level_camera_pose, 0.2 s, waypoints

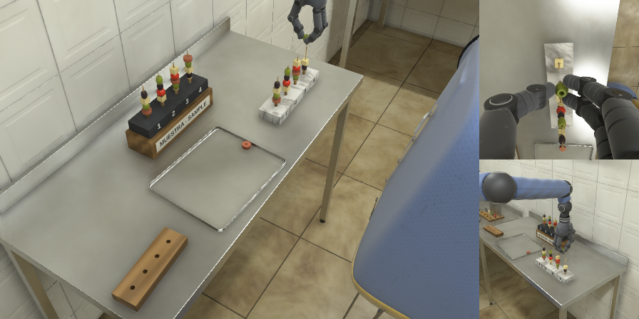R 220 865 1448, 0 100 0, 80 0 -60, 9, tips 0 -16 177, 15 15 178, -15 16 178. Base. Camera 1070, 0 71 71, 100 0 0
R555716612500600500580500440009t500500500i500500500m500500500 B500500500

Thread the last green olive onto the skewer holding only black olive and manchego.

R558716615500600500585500447000t500503499i500498500m500496499
